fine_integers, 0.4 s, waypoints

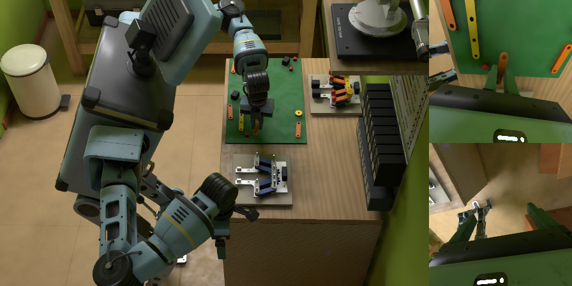R 329 -383 222, 0 0 -100, 0 -100 0, 110. L 420 167 58, 1 0 -100, 99 -17 1, 15. Base. Camera 417 -1182 1563, -7 64 -76, 100 5 -5
32867,-38275,22172,31411,-4,10,11000,42003,16655,5799,23976,20225,74,1481,0,0,0

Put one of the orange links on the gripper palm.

32888,-38319,22108,31418,-2,3,11000,43174,7442,9861,27721,14809,14,0,34,-43,6
